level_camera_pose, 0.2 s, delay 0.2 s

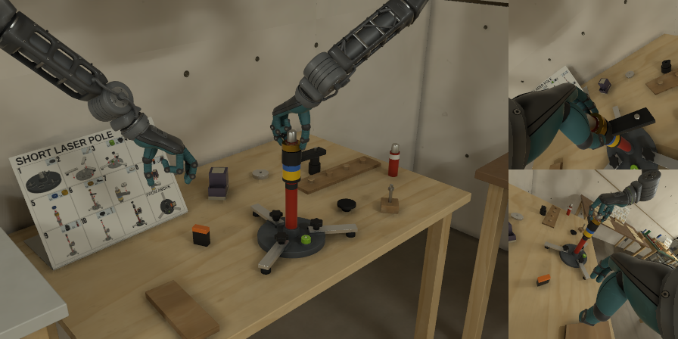R -206 541 1117, 0 100 0, 98 0 19, 66, tips 15 6 124, 24 87 125, 7 87 125, -10 41 66. L 83 522 1272, 0 100 0, 74 0 -68, 41, tips 17 -16 125, 24 -71 125, 6 -74 125, -11 -43 56. Base. Camera 805, -1 42 91, 100 2 0
R449635529500600500598500519066t500500500i500500500m500500500r500500500 L521630568500600500574500432041t500500500i500500500m500500500r500500500 B500500500

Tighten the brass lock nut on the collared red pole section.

R448635529500600500598500519067i500501500m500501500 L520630568500600500546500411026t497479496i498509498m500511497
